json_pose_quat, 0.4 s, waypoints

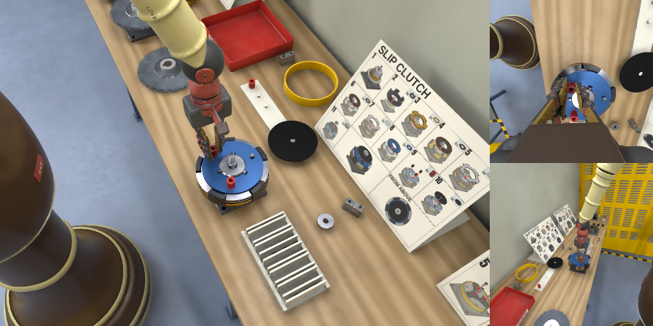R 589 41 136, 0 -1 -100, 94 35 0, 18. Base. Camera 609 -535 962, 5 53 -84, 99 -10 0
{"arm": {"position": [0.589, 0.041, 0.136], "rotation": [0.001, 0.569, 0.822, -0.002], "gripper": 0.018}, "base": [0.000, 0.000, 0.000]}

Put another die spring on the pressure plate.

{"arm": {"position": [0.591, 0.041, 0.134], "gripper": 0.013}}
